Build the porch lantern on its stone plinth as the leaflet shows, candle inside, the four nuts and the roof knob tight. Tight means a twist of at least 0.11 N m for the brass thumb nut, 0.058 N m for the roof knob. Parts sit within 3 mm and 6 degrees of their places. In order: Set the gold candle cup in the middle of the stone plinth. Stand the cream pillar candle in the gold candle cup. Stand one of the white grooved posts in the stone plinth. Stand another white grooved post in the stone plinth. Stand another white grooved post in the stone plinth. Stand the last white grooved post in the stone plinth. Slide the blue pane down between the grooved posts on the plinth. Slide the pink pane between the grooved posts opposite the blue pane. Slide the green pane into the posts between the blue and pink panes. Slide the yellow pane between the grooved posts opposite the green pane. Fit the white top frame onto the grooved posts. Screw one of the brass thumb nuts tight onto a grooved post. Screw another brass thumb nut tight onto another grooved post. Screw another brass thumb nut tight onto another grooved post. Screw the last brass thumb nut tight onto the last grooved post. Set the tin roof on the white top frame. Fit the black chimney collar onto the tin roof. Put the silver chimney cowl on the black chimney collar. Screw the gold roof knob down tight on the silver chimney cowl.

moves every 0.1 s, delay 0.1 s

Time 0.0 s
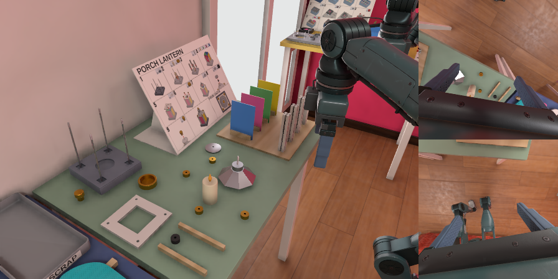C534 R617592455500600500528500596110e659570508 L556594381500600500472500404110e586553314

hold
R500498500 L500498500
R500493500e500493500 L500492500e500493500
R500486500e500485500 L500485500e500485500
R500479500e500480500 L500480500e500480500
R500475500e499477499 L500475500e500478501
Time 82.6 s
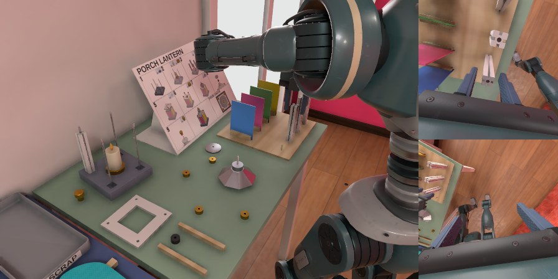C534 R646560476500600500599500515110e711539459 L569625477500600500584500445043e502566443

L501506501
L500505500
L500504500
hold
L500501500
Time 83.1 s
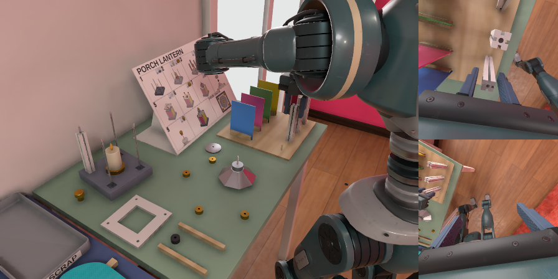C534 R646560476500600500599500515110e711539459 L569629477500600500584500445038e502567443

L500500500500500500503
hold
L500500500500500500496
hold
hold
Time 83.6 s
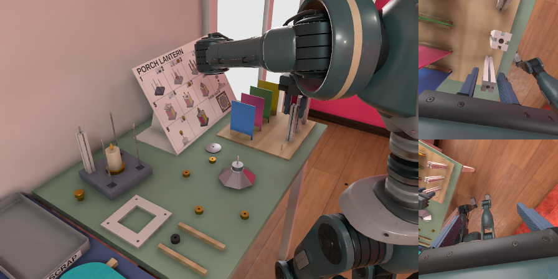C534 R646560476500600500599500515110e711539459 L569629477500600500584500445036e503567443

hold
L500500499500500500473
hold
hold
hold
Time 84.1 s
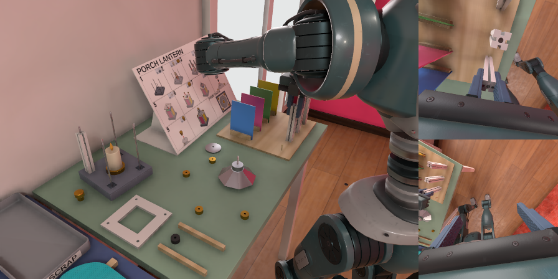C534 R646560476500600500599500515110e711539459 L569629477500600500584500445020e502567442

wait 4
L500499501
L500498501
L500497500
L500495500
L500494500
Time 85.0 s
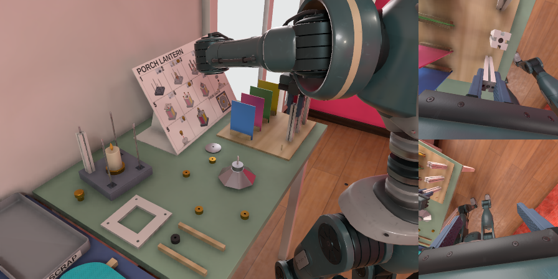C534 R646560476500600500599500515110e711539459 L569628477500600500584500445019e502567443

L500494501
L500493501
L500492500
L500491500
L500490501
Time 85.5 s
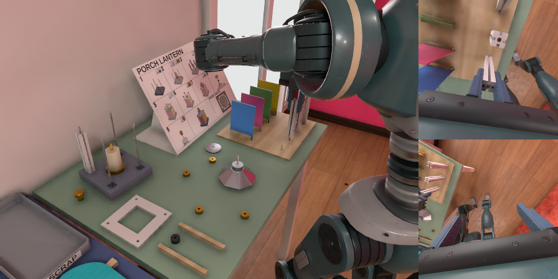C534 R646560476500600500599500515110e711539459 L569624477500600500584500445019e502565443

L499487500
L499483498
L497477495
L495471492
L492467489
